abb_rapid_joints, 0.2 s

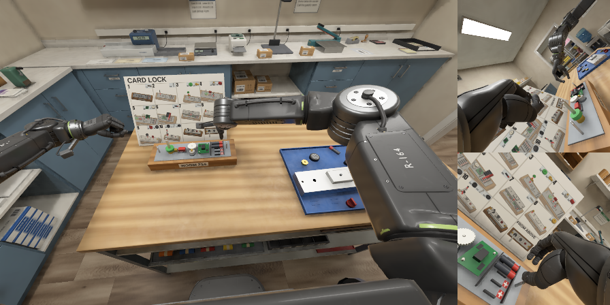R joints 96 19 -106 89 53 -66 84, 612 -16 127, 7 0 -100, 100 -1 7, 20, tips 13 23 105, 20 56 105, 5 55 106, -8 34 55, -18 33 50. L joints 79 59 -93 57 -3 68 76, 598 321 170, 29 -62 -73, -24 69 -68, 0, tips 29 -54 85, 17 -35 54, 4 -34 54, -8 -32 49, -19 -32 46. Torso joints 782. Base. Head -5 48. Camera 134 -4 550, 66 -6 -75, -9 -100 0
T_ROB_R: MoveAbsJ [96.0,18.9,-106.1,89.1,53.5,-65.7,83.9], vmax, fine, tool0;
T_ROB_R: g_MoveTo 20.0;
T_ROB_R: Set_thumb [12.6,23.0,104.6];
T_ROB_R: Set_index [20.2,55.7,105.3];
T_ROB_R: Set_middle [5.5,55.5,105.5];
T_ROB_R: Set_ring [-8.2,33.9,55.5];
T_ROB_R: Set_little [-18.2,32.9,49.6];
T_ROB_L: MoveAbsJ [79.0,59.0,-93.5,56.6,-2.9,68.2,75.7], vmax, fine, tool0;
T_ROB_L: g_MoveTo 0.0;
T_ROB_L: Set_thumb [29.4,-54.5,85.5];
T_ROB_L: Set_index [16.9,-34.7,53.6];
T_ROB_L: Set_middle [4.4,-34.0,53.7];
T_ROB_L: Set_ring [-8.2,-31.8,49.2];
T_ROB_L: Set_little [-18.7,-31.7,46.0];
Set_torso [781.9];
Set_base [0.0,0.0,0.0];
Set_head [-4.9,48.0];

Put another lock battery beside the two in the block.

T_ROB_R: MoveAbsJ [96.4,27.0,-106.6,95.5,51.8,-67.6,86.3], vmax, fine, tool0;
T_ROB_R: g_MoveTo 19.9;
T_ROB_R: Set_thumb [12.5,23.0,104.6];
T_ROB_R: Set_middle [5.4,55.6,105.5];
T_ROB_R: Set_ring [-8.2,34.0,54.9];
T_ROB_R: Set_little [-18.1,32.9,49.6];
T_ROB_L: MoveAbsJ [79.1,59.1,-93.5,56.9,-3.0,68.1,75.7], vmax, fine, tool0;
T_ROB_L: Set_thumb [29.0,-55.2,85.4];
T_ROB_L: Set_index [16.9,-34.7,53.4];
T_ROB_L: Set_middle [4.4,-34.0,53.6];
T_ROB_L: Set_ring [-8.4,-32.0,49.7];
T_ROB_L: Set_little [-18.3,-31.2,45.9];
